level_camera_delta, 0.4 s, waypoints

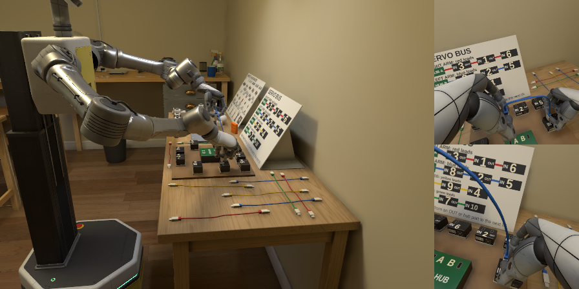R 38 464 1109, -3 91 41, 100 2 3, 0, tips 18 39 122, 19 62 123, 7 48 68, -11 47 60. L -3 333 1229, 6 92 -40, -98 -2 -18, 0, tips 18 -41 122, 19 -63 124, 7 -49 68, -12 -46 60. Base. Camera 1285, 0 35 94, 100 -1 0

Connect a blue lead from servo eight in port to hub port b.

R499509500500501500500t504526487i505477484m500500500r500500500 L500499500t507473486i504524486m500501501r500500500 B500501500
